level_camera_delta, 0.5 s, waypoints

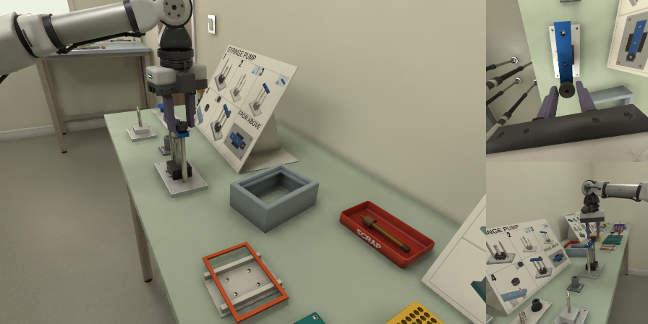R -126 235 603, 0 100 0, 79 0 62, 34. Base. Camera 397, 2 48 88, 100 -3 0

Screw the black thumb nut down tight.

R500500500500411500466 B500500500
